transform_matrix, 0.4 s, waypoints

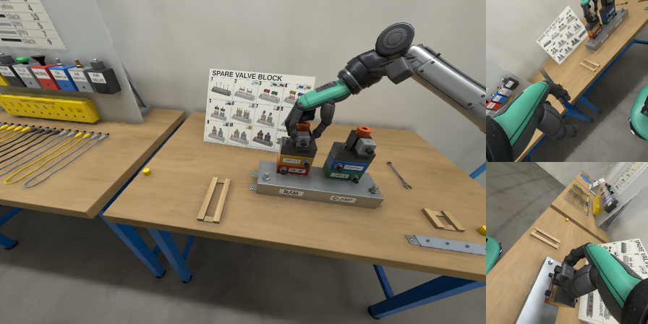R 529 -210 203, -6 3 -100, 34 94 1, 22, tips 14 31 123, 23 67 125, 7 68 125, -10 43 56, -22 42 51. L 268 330 302, -1 0 -100, -86 50 1, 55, tips 15 -12 124, 24 -81 125, 6 -82 126, -9 -40 66, -22 -39 59. Base. Camera 182 -10 429, 76 -10 -65, -11 -99 2
right matrix: -0.939 0.339 -0.056 0.529 0.338 0.941 0.035 -0.210 0.064 0.014 -0.998 0.203; gripper: 0.022; thumb: 0.014 0.031 0.123; index: 0.023 0.067 0.125; middle: 0.007 0.068 0.125; ring: -0.010 0.043 0.056; little: -0.022 0.042 0.051
left matrix: -0.504 -0.863 -0.007 0.268 -0.863 0.504 0.001 0.330 0.003 0.007 -1.000 0.302; gripper: 0.055; thumb: 0.015 -0.012 0.124; index: 0.024 -0.081 0.125; middle: 0.006 -0.082 0.126; ring: -0.009 -0.040 0.066; little: -0.022 -0.039 0.059
base: 0.000 0.000 0.000

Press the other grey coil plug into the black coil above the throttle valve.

right matrix: -0.938 0.339 -0.067 0.529 0.339 0.941 0.018 -0.210 0.069 -0.005 -0.998 0.195; gripper: 0.007; thumb: 0.019 0.065 0.107; index: 0.021 0.050 0.120; middle: 0.006 0.050 0.118; ring: -0.011 0.042 0.056; little: -0.021 0.042 0.051
left matrix: -0.504 -0.864 -0.008 0.269 -0.864 0.504 0.001 0.329 0.003 0.008 -1.000 0.302; thumb: 0.015 -0.011 0.124; middle: 0.006 -0.082 0.125; ring: -0.009 -0.040 0.065
